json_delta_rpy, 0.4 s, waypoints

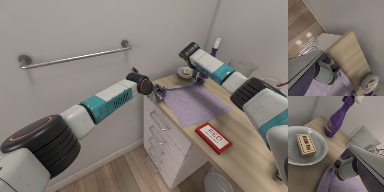R 528 -630 803, 0 0 -100, -23 -97 0, 0, tips 15 42 123, 19 53 120, 5 49 123, -12 48 120, -28 50 106. L 561 -391 820, 12 -98 -14, -19 -16 97, 0, tips 14 -42 123, 19 -53 120, 4 -50 124, -12 -48 120, -28 -50 106. Camera 150 -43 1204, 67 -39 -63, -50 -86 0

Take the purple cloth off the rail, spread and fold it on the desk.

{"right": {"position": {"x": 4.7, "y": -0.9, "z": -2.7}, "rotation": {"roll": -0.1, "pitch": -0.2, "yaw": 0.0}, "thumb": {"thumb_x": 3.2, "thumb_y": 25.5, "thumb_z": -12.8}, "index": {"index_x": 0.4, "index_y": -12.1, "index_z": -4.6}, "middle": {"middle_x": -0.2, "middle_y": -8.1, "middle_z": -3.8}, "ring": {"ring_x": 0.0, "ring_y": -0.1, "ring_z": 0.0}, "little": {"little_x": 0.1, "little_y": -0.1, "little_z": 0.3}}, "left": {"position": {"x": 6.2, "y": -1.8, "z": -2.0}, "rotation": {"roll": 0.0, "pitch": -0.1, "yaw": 0.2}, "thumb": {"thumb_x": 4.3, "thumb_y": -25.7, "thumb_z": -13.2}, "index": {"index_x": 0.5, "index_y": 12.0, "index_z": -4.6}, "middle": {"middle_x": 0.3, "middle_y": 9.0, "middle_z": -5.0}, "ring": {"ring_x": 0.0, "ring_y": -0.2, "ring_z": -0.1}, "little": {"little_x": 0.1, "little_y": 0.1, "little_z": 0.4}}}
